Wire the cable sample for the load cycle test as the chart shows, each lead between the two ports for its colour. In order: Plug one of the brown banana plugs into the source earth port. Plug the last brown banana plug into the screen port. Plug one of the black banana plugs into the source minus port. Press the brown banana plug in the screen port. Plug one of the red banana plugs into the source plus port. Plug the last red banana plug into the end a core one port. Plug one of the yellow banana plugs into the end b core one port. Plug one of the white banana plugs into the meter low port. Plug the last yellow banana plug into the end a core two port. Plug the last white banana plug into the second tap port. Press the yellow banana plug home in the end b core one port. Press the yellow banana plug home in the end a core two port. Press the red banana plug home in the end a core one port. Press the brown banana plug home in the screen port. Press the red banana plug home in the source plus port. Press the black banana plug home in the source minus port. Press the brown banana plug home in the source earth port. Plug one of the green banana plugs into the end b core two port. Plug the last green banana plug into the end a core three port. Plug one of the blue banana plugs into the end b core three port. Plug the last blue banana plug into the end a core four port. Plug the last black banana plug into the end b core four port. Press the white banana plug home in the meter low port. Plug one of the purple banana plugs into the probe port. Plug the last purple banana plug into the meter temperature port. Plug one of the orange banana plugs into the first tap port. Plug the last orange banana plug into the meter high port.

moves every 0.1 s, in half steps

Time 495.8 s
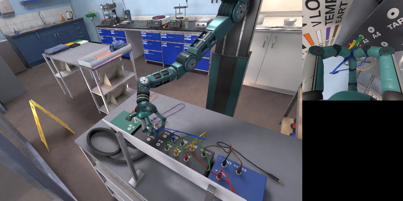C537 R486636364536576446556529578010t500486637i510506635m488507636e533589440

R500550500e498540500
R500546500e498536500
R500540500e498536500
R500526500e500542500
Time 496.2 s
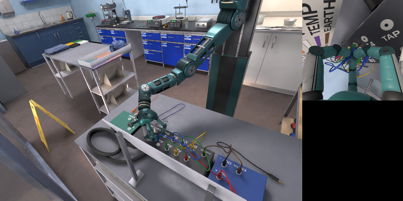C537 R486647364536576446556529578010t500486637i510506635m488507636e532597440

Re502530500
hold
hold
hold
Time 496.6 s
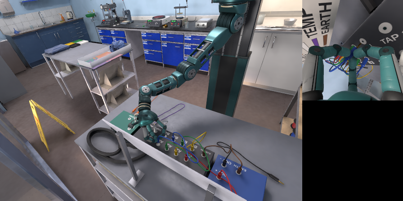C537 R486648364536576446555529578010t500486637i510506635m488507636e533601440

hold
R500506500
R500510502
R500508502
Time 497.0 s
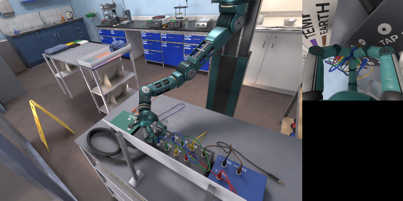C537 R487649364536576446556529578010t500486637i510506635m488507636e533600440

R500506502
R500506500
R500508500
hold
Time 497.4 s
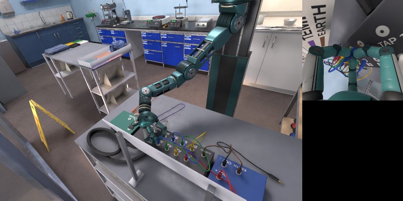C537 R486651364536576446556529578010t500486637i510506635m488507636e532600440

hold
hold
R498500502500502498500m503497498
R498500502502502496500i500500499m503497497
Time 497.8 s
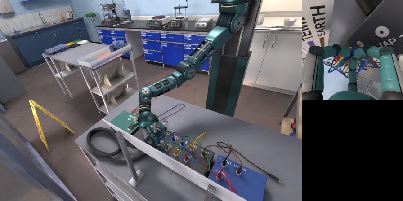C537 R486651364536576445556529578010t500486637i510506635m488507636e532600440

R498500504506500498500m504497497
R496502506508498503500m503497497
R496502506510498507500
R498502506513498509500
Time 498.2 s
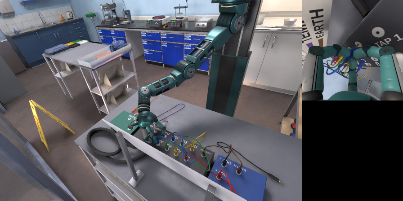C537 R485651365536579450555526579010t500485637i510506634m488507636e532598439

R498502504515498509500
R498502504515498509500
R498502502515498509500
R500502502515498509500
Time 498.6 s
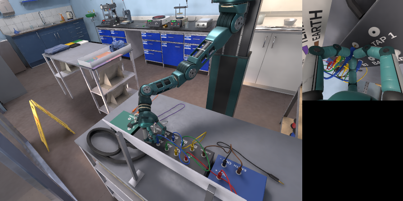C537 R485651366531586459553520583010t500485637i510506634m487507636e533599437

R500500500515500511500
R500502500513500509500
R500502500510500507500
R500502500504500502500
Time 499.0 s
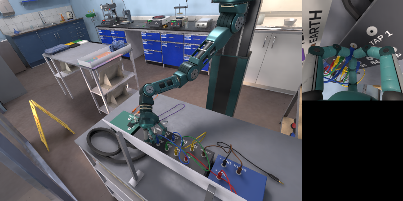C537 R485651366525591468551516584010t500485637i510506634m487507636e535600435

hold
hold
Rt500503498m503497498
Ri499500500m504497498
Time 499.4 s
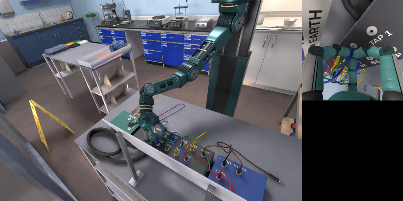C537 R485651366525591468551516584010t500485637i510506634m487507636e535600435

Rm503497498
Rt500501499m501499499
Rt500499500i501500500m499500500
Rt500498500i502501500m499501500
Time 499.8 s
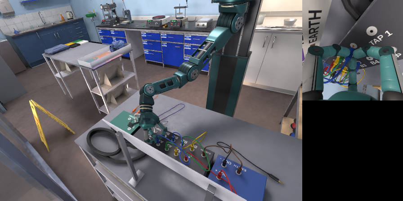C537 R485651367525591468551516584011t500484637i509505634m487507636e535600435

Rt500498500i503502500m498501500
Rt500497500i504502500m497502500
Rt500497500i505503501m497502500
R500498500i505503502
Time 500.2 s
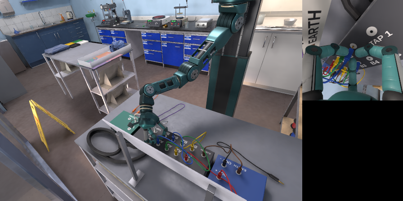C537 R485652367525591468551516584019t500481637i514508635m484509636e535600435

hold
Rt500500499
hold
R500500498506498504500
R502498496511498509500
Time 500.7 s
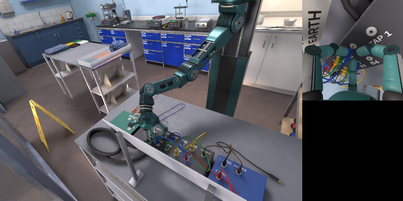C537 R485652367524592469551515585022t500481636i517510636m483510636e535600435

R504498494517496515500
R504498494523496520500
R505498492525496520500
R505496492525496520500
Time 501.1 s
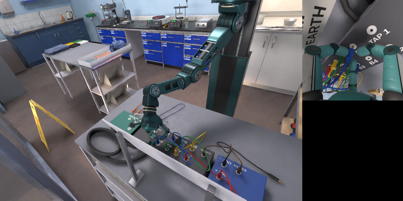C537 R485651366513598484547508588022t500481636i517510636m483510636e538599430

R502498494521496518500
R502498494515496513500
hold
hold
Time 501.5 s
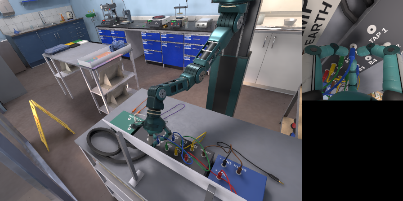C537 R485651365503600496544502590022t500481636i517510636m483510636e541598426

hold
hold
Rt500503500i498499500m502499500
Rt500505500i496498500m504498500
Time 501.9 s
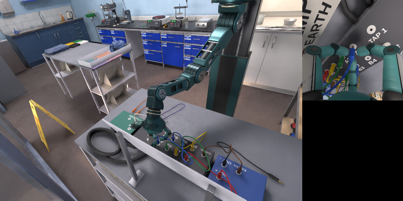C537 R485651365504600496544502590020t500482636i516509636m484509636e541598426

hold
R502498500502500500500t500504500i496498500m504498500
Rt500504500i496498500m504498500
Rt500499500i496498500m502499500
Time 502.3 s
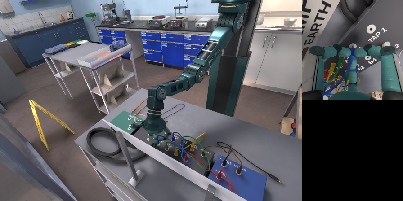C537 R485651365504600497544501590011t500486637i512507636m487507637e541598426

Ri496498500m499500500
Ri496498500
Rt500504498i497498497m504497497
Rt500509495i492495492m511494492
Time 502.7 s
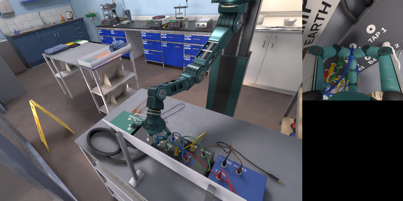C537 R485651365504600497544501590009t500486636i508505636m488507636e541598426

Rt500510494i489494490m514492490
Rt500510493i488493489m514492489
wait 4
R500498498
hold
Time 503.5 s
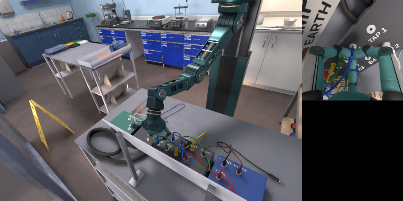C537 R485651365504600497544501590007t500487636i509505636m488507636e541598426

hold
R500500498
R500504498
R500506498
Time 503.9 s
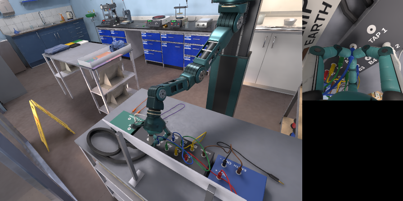C537 R485651365503600497544502590008t500487636i509505635m488507636e541598426

R500510500t500511492i486492488m516492488
R502512500t500513491i484491486m518491486
R502516500t500514490i483490485m519490484
R502518500m519490484
